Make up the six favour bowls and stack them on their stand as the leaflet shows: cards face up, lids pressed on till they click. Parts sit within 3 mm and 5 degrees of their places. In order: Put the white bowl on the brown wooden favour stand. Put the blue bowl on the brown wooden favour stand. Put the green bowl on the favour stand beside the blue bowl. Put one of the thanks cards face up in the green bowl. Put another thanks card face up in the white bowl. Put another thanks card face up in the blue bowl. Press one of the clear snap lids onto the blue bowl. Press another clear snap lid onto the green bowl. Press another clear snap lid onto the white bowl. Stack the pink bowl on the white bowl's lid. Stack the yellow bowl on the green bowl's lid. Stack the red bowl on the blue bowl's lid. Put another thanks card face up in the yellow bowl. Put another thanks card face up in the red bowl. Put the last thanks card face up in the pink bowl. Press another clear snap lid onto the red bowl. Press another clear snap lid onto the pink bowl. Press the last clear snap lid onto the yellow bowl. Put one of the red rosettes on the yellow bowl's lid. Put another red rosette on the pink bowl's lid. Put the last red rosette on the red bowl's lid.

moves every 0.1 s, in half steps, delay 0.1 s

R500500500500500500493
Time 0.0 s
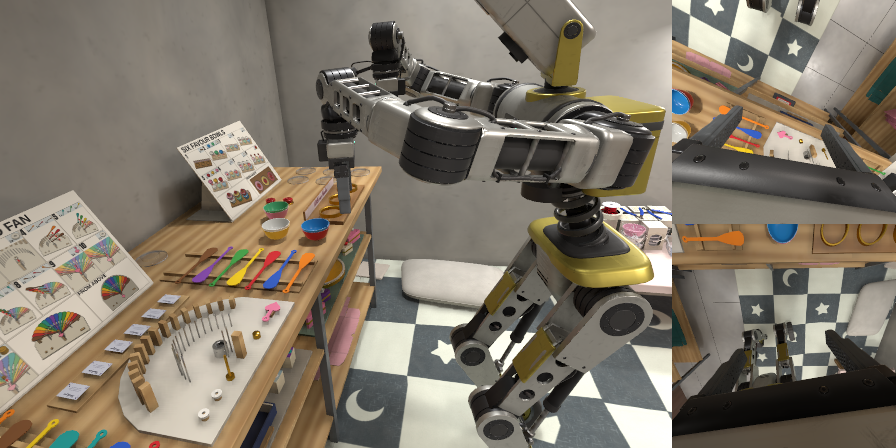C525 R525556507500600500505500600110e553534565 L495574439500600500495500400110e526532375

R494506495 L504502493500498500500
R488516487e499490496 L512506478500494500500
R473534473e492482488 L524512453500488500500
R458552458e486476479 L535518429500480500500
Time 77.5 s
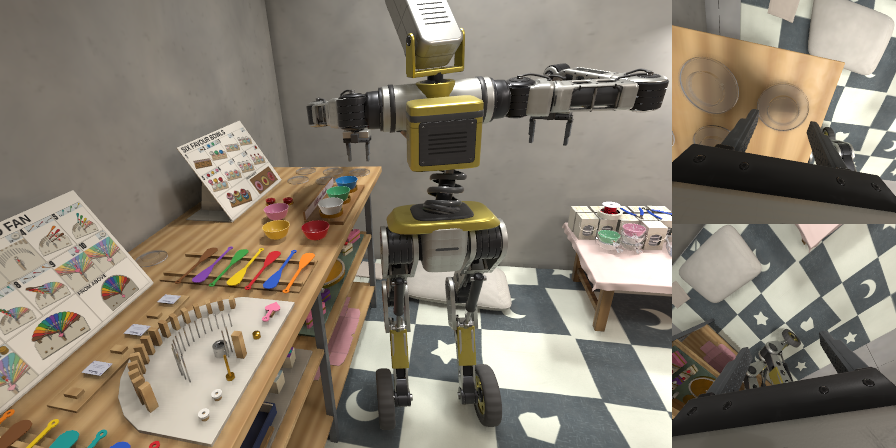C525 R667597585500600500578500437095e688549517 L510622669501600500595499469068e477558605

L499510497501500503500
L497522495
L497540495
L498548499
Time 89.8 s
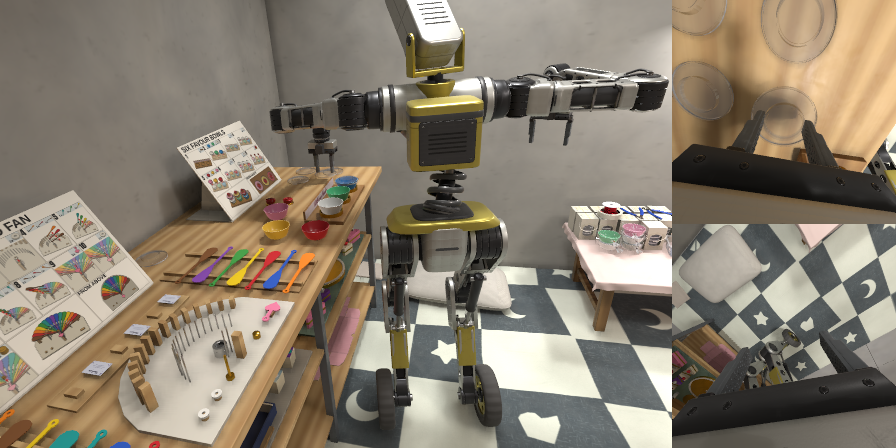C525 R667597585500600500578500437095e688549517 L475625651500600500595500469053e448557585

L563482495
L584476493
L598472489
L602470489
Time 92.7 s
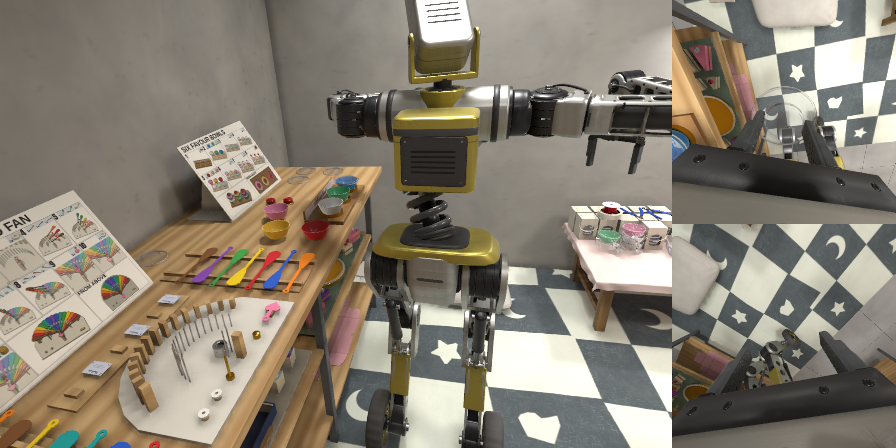C525 R673597512500600500556500417095e673548440 L565608608500600500581500441053e495552588

R498498496 B458500501
B451500500
B453500500
B464500500
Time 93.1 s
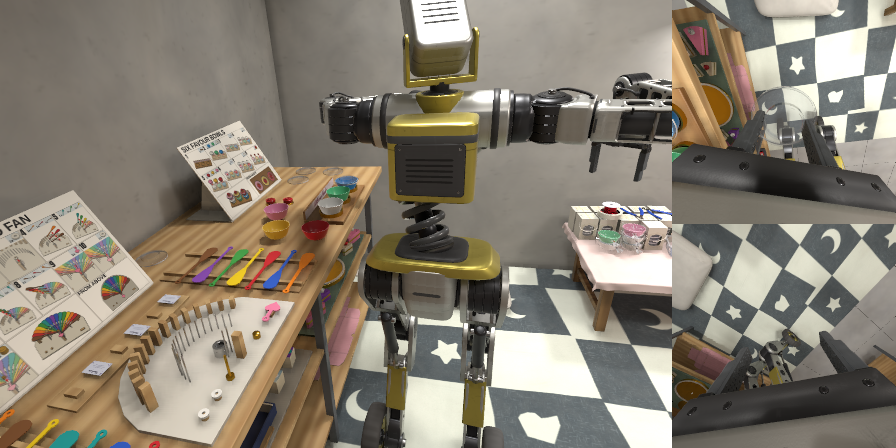C525 R667597495500600500556500417095e667548423 L558608590500600500581500441053e488552571

B481500500
B496500504
B504500515
B507500530
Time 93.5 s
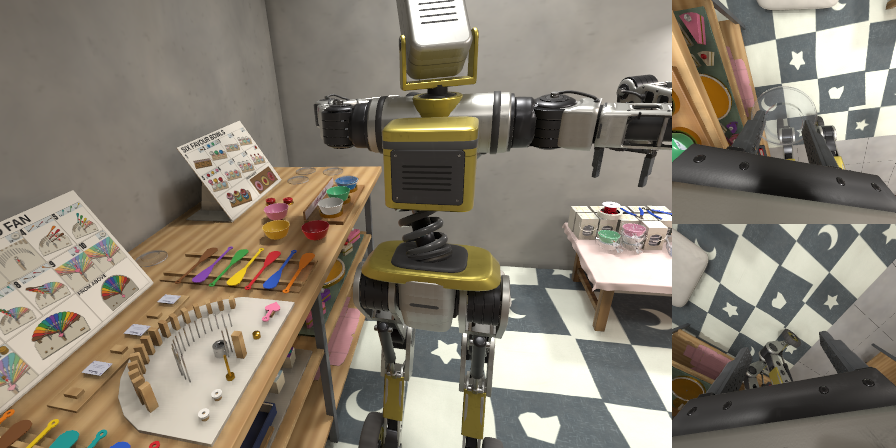C525 R665597493500600500557500418095e666548421 L555608586500600500582500442053e485552565

R498500500 L498500500500498500500 B507500543
R498500502 B508500555
B509501564
R500500502 L498500500 B511501571
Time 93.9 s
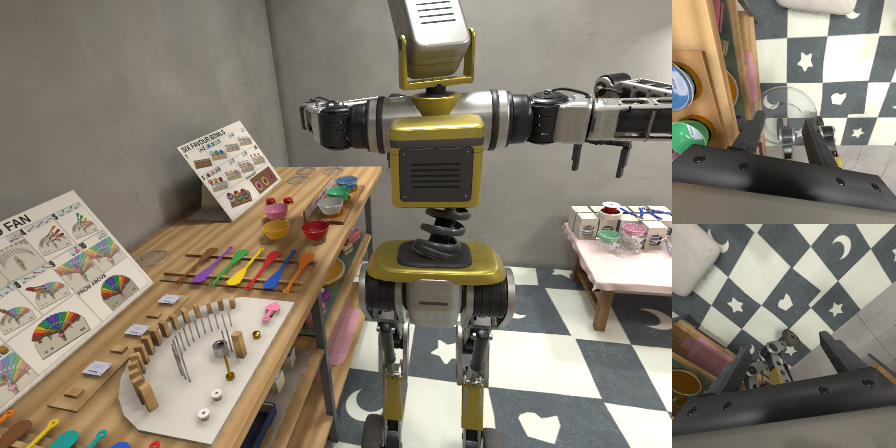C525 R660597514500600500569500428095e672548444 L536608589500600500590500456053e471552559

B511501574
B511501575
L500500500 B511501574
B511500569
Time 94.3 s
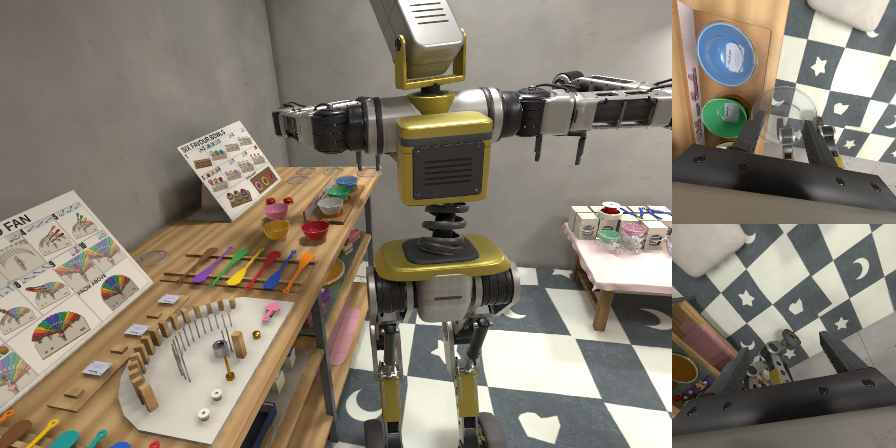C525 R646597543500600500583500445095e674548477 L509608589500600500597500477053e452552545

B509500562
B508500552
B506501540
R501500498 L502500501 B504500526
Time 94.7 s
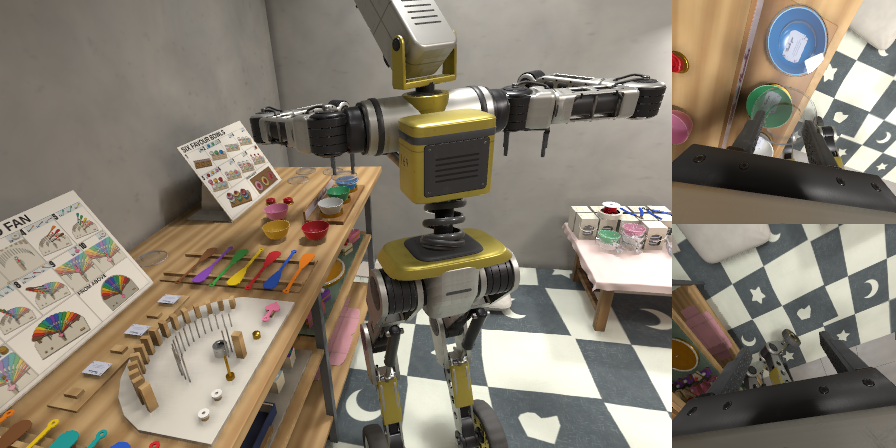C525 R633597562500600500591500459095e671548501 L490608585500600500600500493053e441552532

B502500512
R504500498 L504498500
hold
L500500500
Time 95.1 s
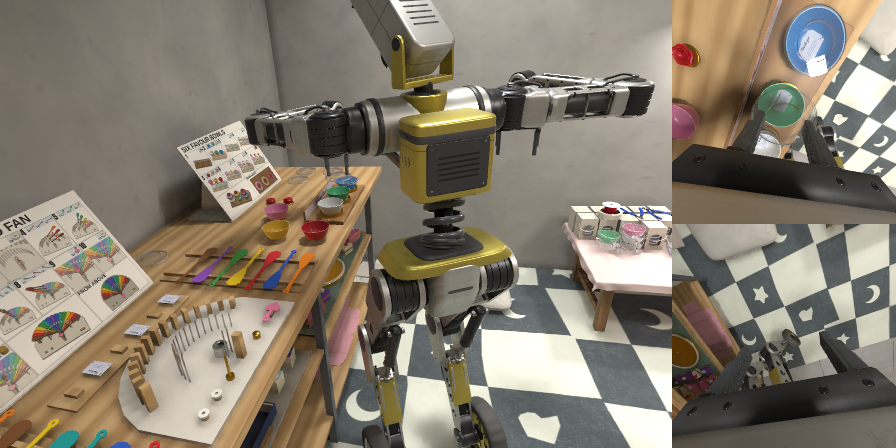C525 R632597564500600500592500461095e671548503 L489608585500600500600500495053e441552531

hold
hold
L498514499
L497528498
L497536498
